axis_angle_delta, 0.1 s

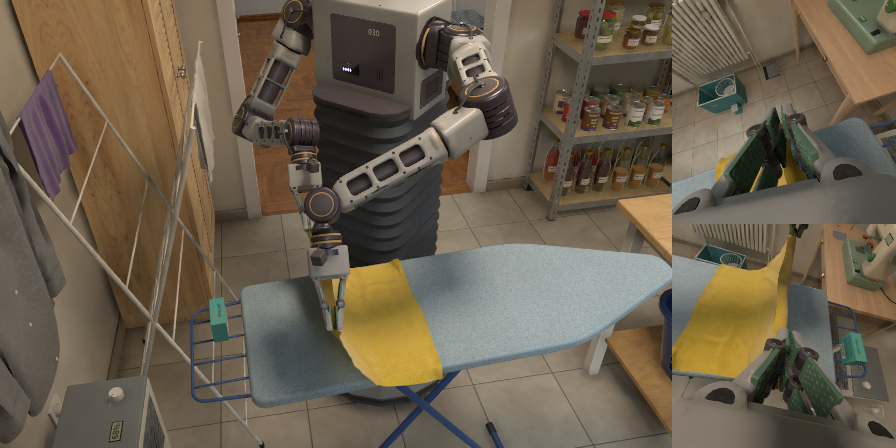R 541 132 1064, 53 47 -71, 66 -75 -1, 2. L 768 375 1063, 50 45 -74, 67 -74 0, 7. Camera 1423 896 1917, -64 -49 -59, -59 81 -3

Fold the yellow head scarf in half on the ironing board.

right position: -0.5 0.6 0.0; gripper: 0.0
left position: -0.4 0.5 0.0; gripper: 0.7
